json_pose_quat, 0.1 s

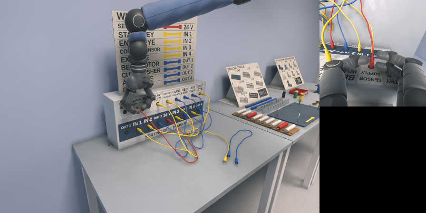R 841 -224 178, 6 -2 -100, 23 97 -1, 14, tips 0 -19 159, 15 18 160, -15 18 160. Base. Camera 294 329 493, 58 -74 -36, -79 -61 -1
{"arm": {"position": [0.841, -0.224, 0.178], "rotation": [0.030, 0.117, 0.993, -0.006], "gripper": 0.014, "thumb": [0.000, -0.019, 0.159], "index": [0.015, 0.018, 0.160], "middle": [-0.015, 0.018, 0.160]}, "base": [0.000, 0.000, 0.000]}

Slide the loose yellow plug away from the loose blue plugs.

{"arm": {"position": [0.840, -0.224, 0.181]}}
